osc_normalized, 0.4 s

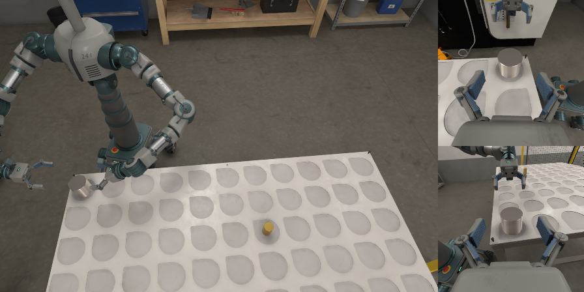R 565 -4 131, -17 97 -17, 99 17 0, 96. L 528 186 121, 16 -89 -43, -98 -18 0, 96. Base. Camera 986 807 1167, -57 -10 -82, -19 98 1

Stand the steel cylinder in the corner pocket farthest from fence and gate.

[0.002, -0.005, 0.002, 0.000, 0.000, 0.000, -1.00, 0.002, 0.000, 0.006, 0.000, 0.000, 0.000, -1.00, 0.000, 0.000, 0.000]
